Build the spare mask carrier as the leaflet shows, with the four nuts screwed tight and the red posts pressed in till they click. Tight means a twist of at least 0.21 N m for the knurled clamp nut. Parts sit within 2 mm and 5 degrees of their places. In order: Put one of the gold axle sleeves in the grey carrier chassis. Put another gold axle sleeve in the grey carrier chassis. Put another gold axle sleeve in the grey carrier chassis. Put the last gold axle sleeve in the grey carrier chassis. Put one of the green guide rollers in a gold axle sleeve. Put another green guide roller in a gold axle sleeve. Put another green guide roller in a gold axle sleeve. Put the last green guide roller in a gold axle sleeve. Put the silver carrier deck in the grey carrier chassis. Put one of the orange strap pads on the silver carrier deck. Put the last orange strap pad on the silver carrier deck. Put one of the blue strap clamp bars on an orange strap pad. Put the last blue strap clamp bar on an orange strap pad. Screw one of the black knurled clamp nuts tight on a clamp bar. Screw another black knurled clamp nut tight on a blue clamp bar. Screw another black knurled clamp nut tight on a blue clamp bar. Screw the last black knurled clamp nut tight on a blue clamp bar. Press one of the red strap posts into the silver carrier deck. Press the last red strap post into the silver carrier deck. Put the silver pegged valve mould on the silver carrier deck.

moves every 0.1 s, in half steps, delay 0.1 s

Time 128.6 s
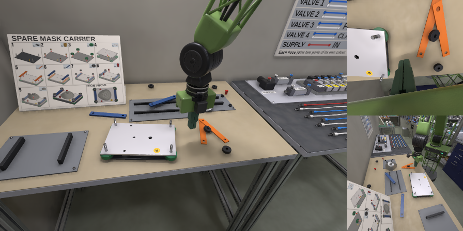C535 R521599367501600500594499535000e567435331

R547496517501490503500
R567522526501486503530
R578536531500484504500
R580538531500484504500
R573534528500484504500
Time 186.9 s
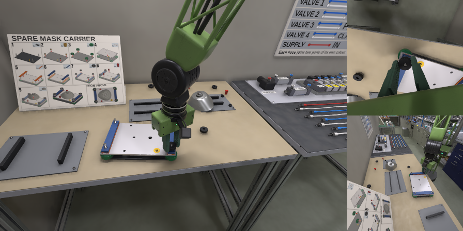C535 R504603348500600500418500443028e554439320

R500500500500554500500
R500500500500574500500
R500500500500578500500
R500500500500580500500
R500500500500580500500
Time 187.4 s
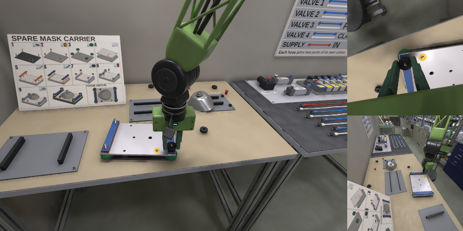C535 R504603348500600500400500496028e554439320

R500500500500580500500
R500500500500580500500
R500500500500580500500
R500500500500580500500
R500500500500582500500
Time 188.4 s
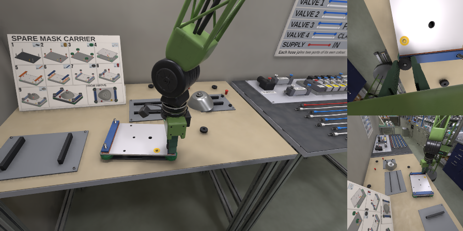C535 R504603348500600500492500600028e554439320

R500500500500580500500
R500500500500580500500
R500500500500580500500
R499500502500580500500
R499500502500580500500
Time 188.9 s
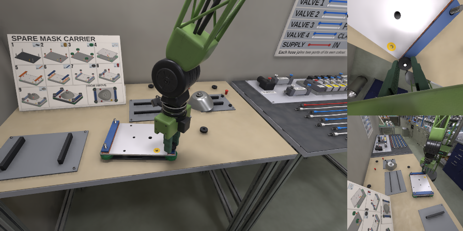C535 R504603348500600500563500578028e554439320

R499500502500578500500
R499500502500578500500
R499500502501580498500
R499500502501580498500
R499500502500580500500
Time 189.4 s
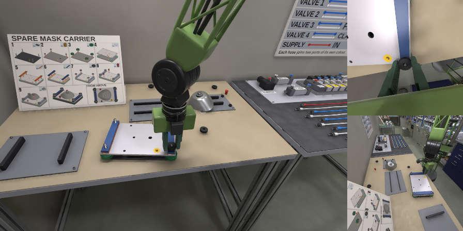C535 R504603348500600500599500514028e554439320

R499500502500580500500
R499500502501580498500
R499500502500580500500
R499500502500580500500
R499500502500578500500
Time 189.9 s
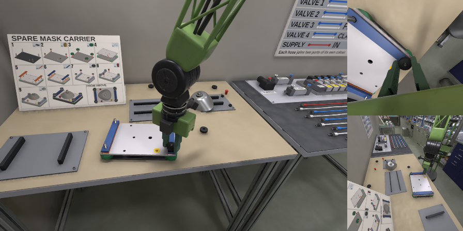C535 R504603348500600500581500442028e554439320

R499500502500578500500
R499500502500572500500
R500500500501552498500
R500500500501530498500
R500500500500512500500
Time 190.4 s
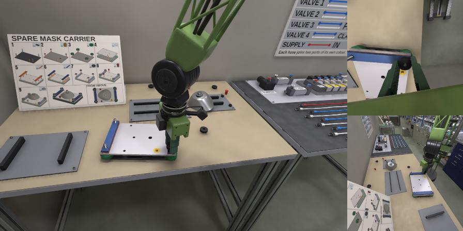C535 R504603348500600500534500406028e554439320

hold
hold
R499500502500500500514
R500500500500500500509
R500500500
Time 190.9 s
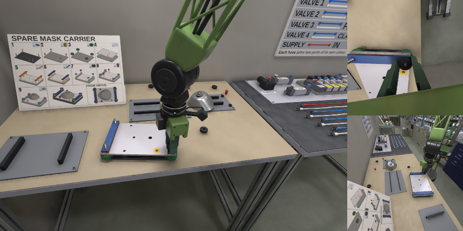C535 R504603348500600500531500405036e553439320

hold
R500500500500488500500
R500500500500456500500
R500500500500430500500
R500500500500422500500
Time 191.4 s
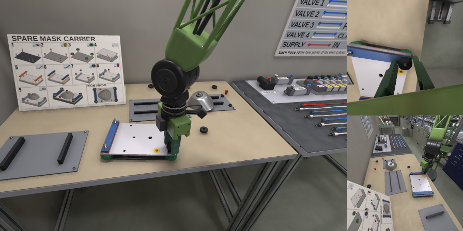C535 R504603348500600500551500414038e553439320

R500500500500420500500
R500500500500420500500
R500500500500420500500
R500500500500420500500
R500500500500420500500
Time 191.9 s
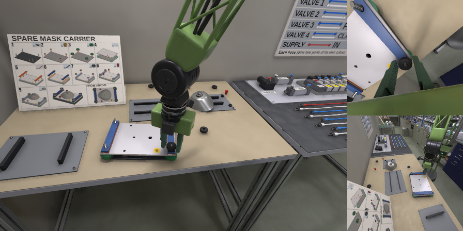C535 R504603348500600500596500472038e553439320

R500500500498422499500
R500500500498422499500
R500500500500420500500
R500500500500420500500
R500500500500420500500
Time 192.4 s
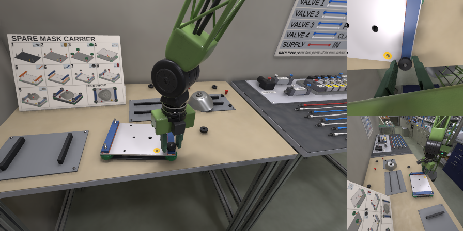C535 R504603348500600500589500546038e554439320

R500500500500420500500
R500498500500420500500
R500500500500422500500
R500500500500422500500
R500500500500420500500
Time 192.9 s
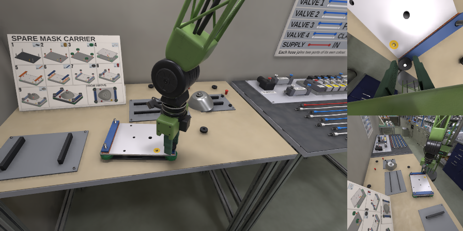C535 R504603348500600500534500594038e554439320

R500500500500420500500
R500500500500420500500
R500500500500420500500
R500500500500420500500
R500500500500422500500
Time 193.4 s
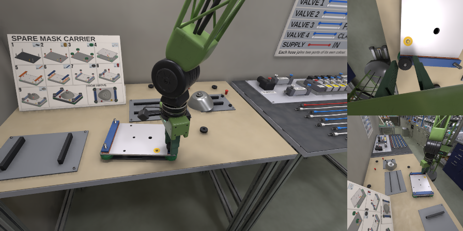C535 R504603348500600500459500591038e554439320

R500500500500422500500
R500500500500420500500
R500500500500420500500
R500500500500420500500
R500500500500420500500
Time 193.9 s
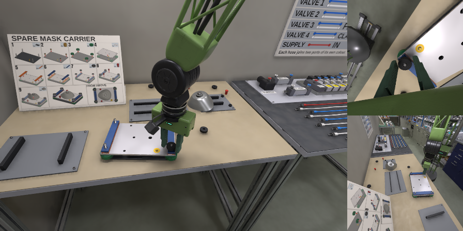C535 R504603348500600500408500539038e554439320

R500500500500422500500
R500500500500422500500
R500500500500420500500
R500500500500422500500
R500500500500440500500
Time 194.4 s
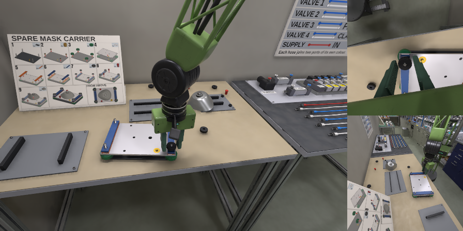C535 R504603348500600500406500465038e554439320

R500500500500464500463
R500500500500482500500
hold
hold
hold
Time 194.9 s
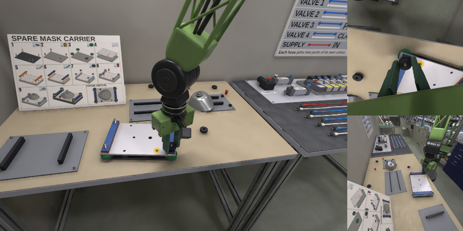C535 R504603348500600500418500443029e554439320

hold
R500500500500504500500
R500500500500530500500
R500500500500562500500
R500500500500578500500
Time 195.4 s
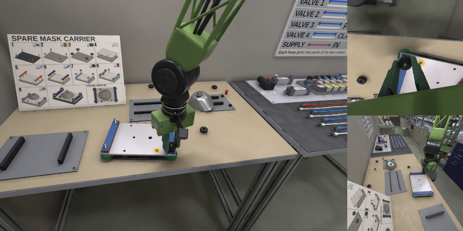C535 R504603348500600500410500457029e554439320

R500500500500580500500
R500500500500580500500
R500500500500580500500
R500500500500578500500
R500500500500578500500
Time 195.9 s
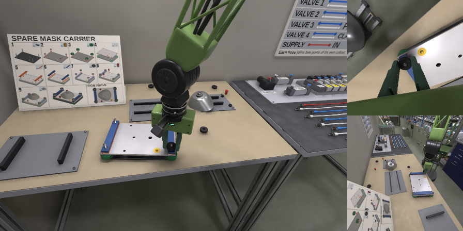C535 R504603348500600500405500531029e554439320

R500500500500582500500
R500500500500582500500
R500500500500582500500
R500500500500582500500
R500500500500580500500
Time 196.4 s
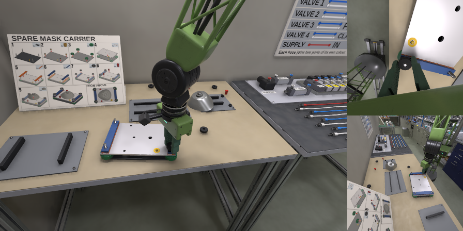C535 R504603348500600500453500588029e554439320

R500500500500580500500
R500500500500580500500
R500500500500580500500
R500500500500580500500
R500500500500578500500
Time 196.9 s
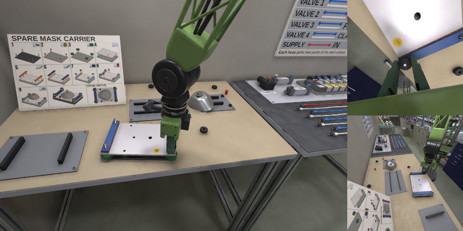C535 R504603348500600500527500596029e554439320

R499500502500578500500
R499500502500580500500
R499500502500580500500
R499500502500580500500
R499500502500580500500
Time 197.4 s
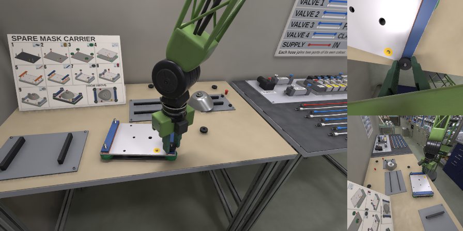C535 R504603348500600500585500552029e554439320

R499500502500580500500
R499500502500580500500
R499500502500580500500
R499500502500580500500
R499500502500580500500
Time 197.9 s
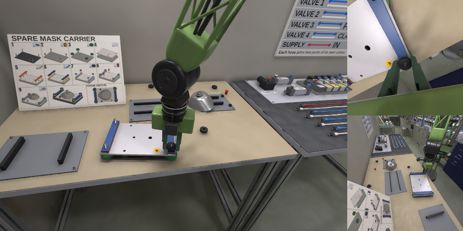C535 R504603348500600500598500479029e554439320

R499500502500580500500
R501500503500578500500
R501500503500578500500
R500500500500580500500
R500500500500566500500
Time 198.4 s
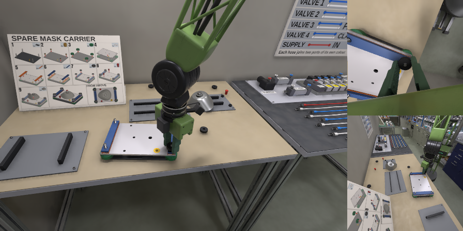C535 R504603348500600500557500418029e553439320

R502500501500544500500
R502500501500524500500
hold
hold
R502500501498500499514
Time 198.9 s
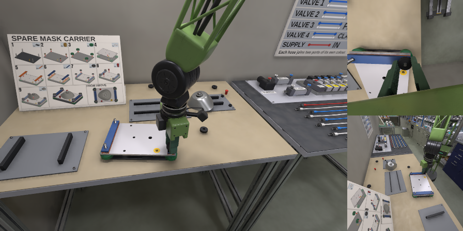C535 R504603348500600500531500405029e553439320

R502500501498500499509
R500500500500498500500
hold
hold
R499500502500480500500
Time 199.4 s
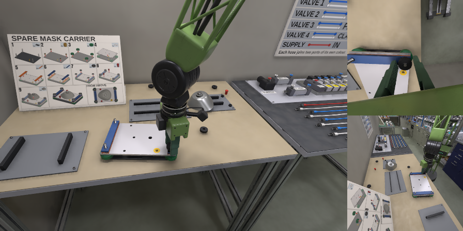C535 R504603348500600500531500405038e553439320

R500500500500446500500
R500500500500426500500
R500500500500420500500
R500500500500420500500
R500500500500420500500
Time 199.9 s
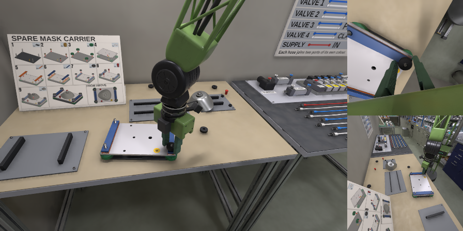C535 R504603348500600500577500437038e553439320

R500500500500422500500
R500500500500422500500
R500500500498420499500
R500500500498420499500
R500500500500420500500
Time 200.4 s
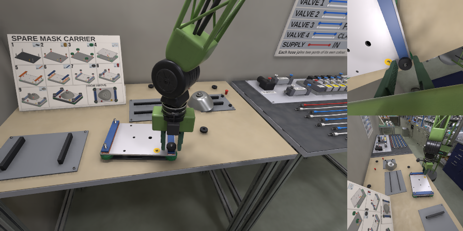C535 R504603348500600499599500514038e553439320

R500500500500420500500
R500500500500420500500
R500500500500422500500
R500498500500422500500
R500500500500420500500
